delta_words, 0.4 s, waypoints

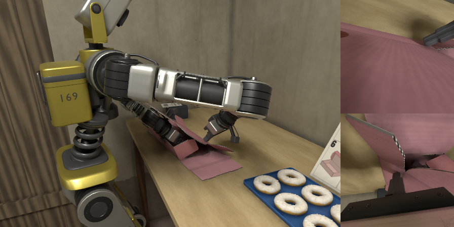R 132 423 906, -42 76 49, -76 1 -65, 0. L 45 459 940, 66 69 29, 40 0 -92, 110. Base. Camera 477, -2 32 95, 100 5 0

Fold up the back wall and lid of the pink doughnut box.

R right 25 up 11 near 4 tipaway 4 ccw 7 tipleft 4 L left 1 down 7 away 1 tipleft 1 B500500500
